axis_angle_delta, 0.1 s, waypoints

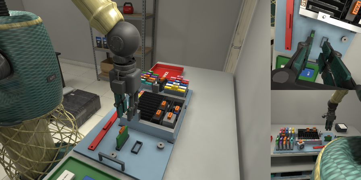R 646 -193 1036, 0 1 -100, 98 -19 0, 24. Base. Camera 784 -605 1372, -22 83 -51, 97 25 -1

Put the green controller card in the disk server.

position: -2.0 -1.2 -5.0; rotation: -0.98 -0.13 -0.14 0.3
base: 0.1 0.0 0.0
